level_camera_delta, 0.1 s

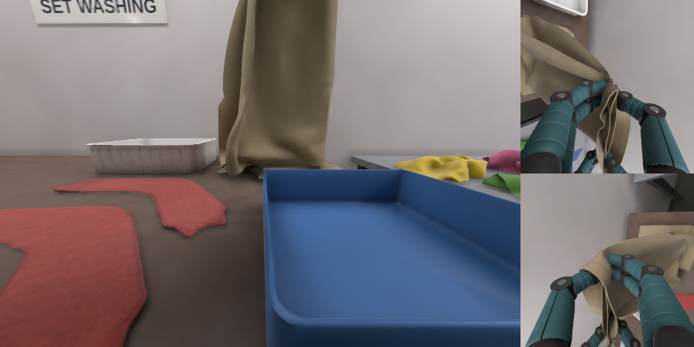R 145 -341 455, 1 67 74, 9 74 -67, 0, tips 0 -7 143, 12 8 145, -12 7 144. L 1 -330 451, 1 67 75, -8 -74 66, 1, tips 0 10 144, 12 -9 145, -12 -8 145. Base. Head 0 15. Camera 124, 0 26 97, 100 0 0

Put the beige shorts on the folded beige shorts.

R505514515502500502500t500517491i500487494m500487494 L505511514502500502499t500482490i500513494m500514493 B500500500
